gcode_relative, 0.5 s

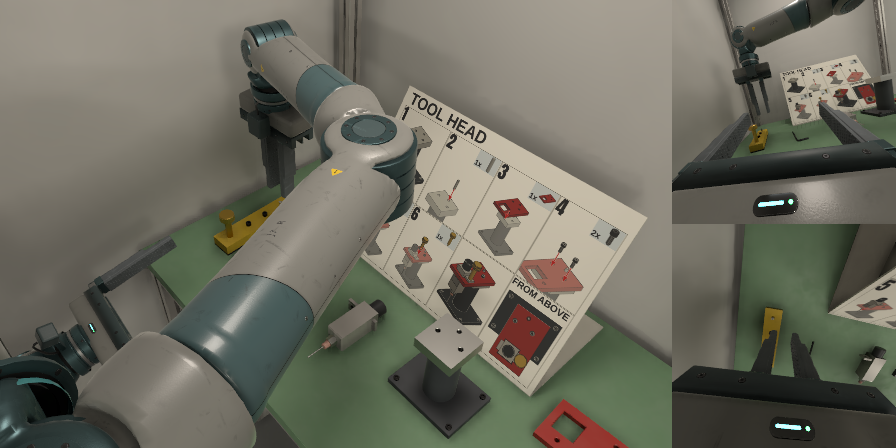R 664 115 101, -1 -1 -100, -15 -99 1, 26. L 421 90 99, 93 -28 23, -27 -96 -9, 128. Base. Camera 58 -461 788, 58 44 -69, 60 -80 0

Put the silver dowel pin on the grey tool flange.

T1 G91 G1 X13.2 Y14.2 Z-27.7 A-0.1 B-0.3 C-0.8 S26.3
T2 G91 G1 X-0.1 Y0.7 Z0.0
